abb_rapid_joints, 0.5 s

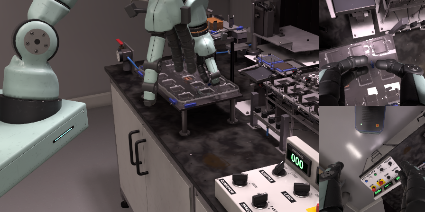R joints -34 36 7 82 -47 91 -70, 529 66 290, 0 0 -100, -1 100 0, 152, tips 0 -91 177, 15 89 178, -15 89 178. L joints 44 22 -12 108 -10 26 67, 404 675 30, 20 11 -97, 60 -80 3, 17, tips 0 20 158, 15 -18 160, -15 -20 161. Torso joints 530. Camera 947 -822 682, -40 81 -42, 90 43 -5
T_ROB_R: MoveAbsJ [-34.2,36.3,6.6,81.6,-46.7,91.2,-70.4], vmax, fine, tool0;
T_ROB_R: g_MoveTo 152.3;
T_ROB_R: Set_thumb [0.0,-90.7,176.8];
T_ROB_R: Set_index [15.2,89.0,178.4];
T_ROB_R: Set_middle [-15.2,89.0,178.4];
T_ROB_L: MoveAbsJ [44.0,22.2,-11.7,107.6,-9.7,26.2,67.5], vmax, fine, tool0;
T_ROB_L: g_MoveTo 16.8;
T_ROB_L: Set_thumb [0.0,20.3,158.4];
T_ROB_L: Set_index [15.2,-18.4,160.0];
T_ROB_L: Set_middle [-15.2,-19.7,160.7];
Set_torso [529.6];

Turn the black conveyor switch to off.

T_ROB_R: MoveAbsJ [-34.5,47.4,7.3,74.3,-46.9,86.8,-71.3], vmax, fine, tool0;
T_ROB_R: g_MoveTo 122.0;
T_ROB_R: Set_thumb [0.0,-73.9,176.1];
T_ROB_R: Set_index [15.2,68.9,177.6];
T_ROB_R: Set_middle [-15.2,68.9,177.6];
T_ROB_L: MoveAbsJ [39.8,14.1,-14.2,108.3,-14.1,34.7,67.5], vmax, fine, tool0;
T_ROB_L: g_MoveTo 16.4;
T_ROB_L: Set_thumb [0.0,20.4,158.4];
T_ROB_L: Set_index [15.2,-18.1,159.6];
T_ROB_L: Set_middle [-15.2,-18.2,159.9];
